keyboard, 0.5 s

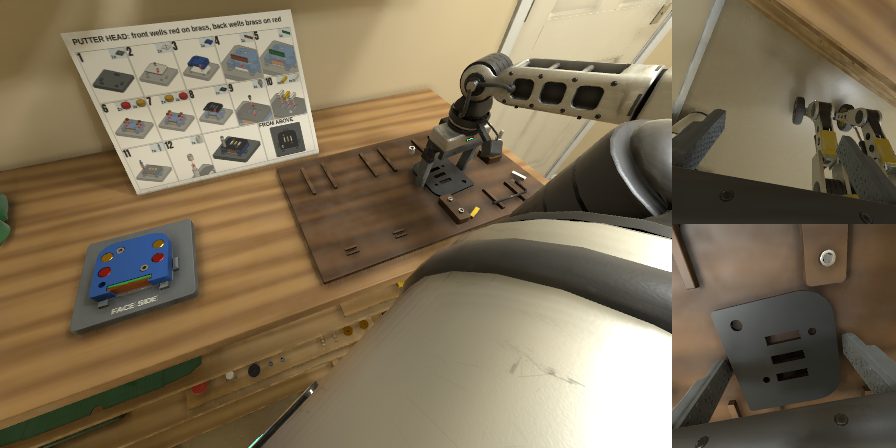R 237 404 476, -3 100 6, -88 1 -47, 110. L -434 206 -117, 0 100 0, 77 0 64, 110. Base. Head -44 51. Camera 430, 0 78 63, 100 0 0

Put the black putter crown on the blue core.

R> r5 x20
